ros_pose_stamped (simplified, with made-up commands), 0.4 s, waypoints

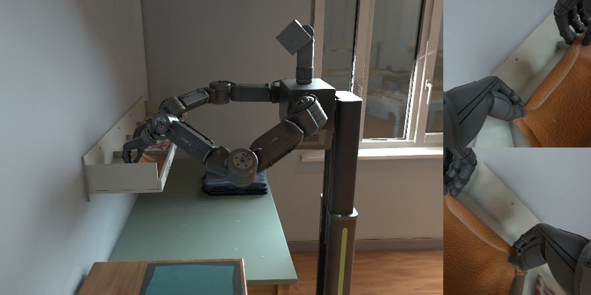R 689 53 404, 24 4 -97, 95 17 25, 5, tips 14 30 105, 18 48 106, 3 47 106, -11 40 102, -23 41 91. L 683 229 402, 24 -3 -97, -96 14 -24, 1, tips 12 -30 106, 17 -44 106, 2 -42 106, -10 -36 102, -23 -40 92. Base. Camera 339 1499 867, 2 -95 -31, -100 -2 -2
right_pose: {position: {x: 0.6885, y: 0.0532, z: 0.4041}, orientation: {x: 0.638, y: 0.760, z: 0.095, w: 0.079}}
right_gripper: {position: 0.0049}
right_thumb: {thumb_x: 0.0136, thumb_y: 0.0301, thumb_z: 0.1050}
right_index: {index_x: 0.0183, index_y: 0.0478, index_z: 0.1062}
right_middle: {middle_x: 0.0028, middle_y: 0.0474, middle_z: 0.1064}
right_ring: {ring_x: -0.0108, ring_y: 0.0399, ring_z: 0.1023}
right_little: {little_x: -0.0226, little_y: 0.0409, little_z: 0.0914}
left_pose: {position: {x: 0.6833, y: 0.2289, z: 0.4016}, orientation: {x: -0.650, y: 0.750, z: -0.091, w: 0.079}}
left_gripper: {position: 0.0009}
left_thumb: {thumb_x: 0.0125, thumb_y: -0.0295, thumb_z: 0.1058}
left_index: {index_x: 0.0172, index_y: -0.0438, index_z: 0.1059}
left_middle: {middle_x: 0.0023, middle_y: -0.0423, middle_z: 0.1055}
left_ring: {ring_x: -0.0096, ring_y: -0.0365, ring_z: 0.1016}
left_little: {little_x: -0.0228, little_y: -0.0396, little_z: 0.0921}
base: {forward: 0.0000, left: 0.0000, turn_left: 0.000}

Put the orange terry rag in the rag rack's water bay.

right_pose: {position: {x: 0.6933, y: 0.0536, z: 0.4025}, orientation: {x: 0.638, y: 0.760, z: 0.096, w: 0.079}}
right_gripper: {position: 0.0000}
right_thumb: {thumb_x: 0.0147, thumb_y: 0.0529, thumb_z: 0.0956}
right_index: {index_x: 0.0168, index_y: 0.0329, index_z: 0.1009}
right_middle: {middle_x: 0.0035, middle_y: 0.0395, middle_z: 0.1027}
right_ring: {ring_x: -0.0102, ring_y: 0.0395, ring_z: 0.1023}
right_little: {little_x: -0.0227, little_y: 0.0417, little_z: 0.0914}
left_pose: {position: {x: 0.6882, y: 0.2291, z: 0.3996}, orientation: {x: -0.650, y: 0.750, z: -0.091, w: 0.081}}
left_gripper: {position: 0.0000}
left_thumb: {thumb_x: 0.0152, thumb_y: -0.0557, thumb_z: 0.0947}
left_index: {index_x: 0.0163, index_y: -0.0289, index_z: 0.0995}
left_middle: {middle_x: 0.0036, middle_y: -0.0355, middle_z: 0.1023}
left_ring: {ring_x: -0.0095, ring_y: -0.0356, ring_z: 0.1011}
left_little: {little_x: -0.0235, little_y: -0.0399, little_z: 0.0920}
base: {forward: 0.0007, left: 0.0000, turn_left: 0.000}
